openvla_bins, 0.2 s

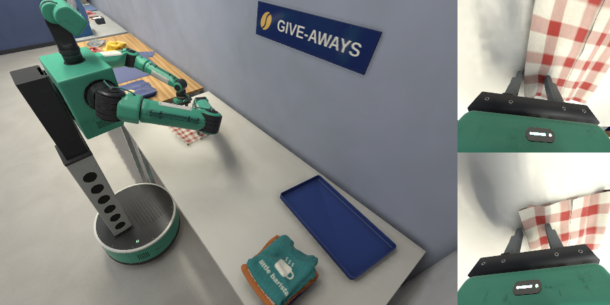R -172 -136 1508, -4 75 66, -81 36 -46, 48. L -328 -287 1667, -4 75 66, -81 36 -47, 48. Base. Camera 950, 0 -73 -69

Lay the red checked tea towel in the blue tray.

128 129 129 128 128 128 112 128 128 128 128 128 128 111 128 128 128
